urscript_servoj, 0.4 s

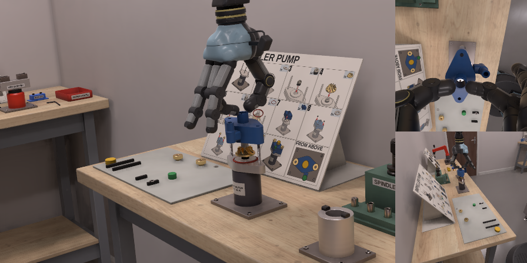R joints 73 70 66 87 110 -67 -10, 682 -454 1049, 3 -4 -100, -96 -27 -2, 15, tips 0 -21 158, 30 94 176, 0 17 160, -30 103 173. Torso joints 679. Base. Camera 226 -1652 1334, 28 93 -24, 95 -31 -8
servoj([1.2787, 1.2178, 1.1583, 1.5207, 1.9262, -1.1751, -0.1675])
rq_move(230)
set_thumb([0.000, -0.021, 0.158])
set_index([0.030, 0.094, 0.176])
set_middle([0.000, 0.017, 0.160])
set_ring([-0.030, 0.103, 0.173])
set_torso([0.679])
set_base([0.000, 0.000, 0.0000])

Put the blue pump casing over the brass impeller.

servoj([1.2769, 1.2194, 1.1566, 1.5213, 1.9240, -1.1727, -0.1650])
rq_move(255)
set_thumb([0.000, -0.012, 0.154])
set_middle([0.000, 0.003, 0.153])
set_ring([-0.030, 0.109, 0.170])
set_base([0.000, 0.000, 0.0002])
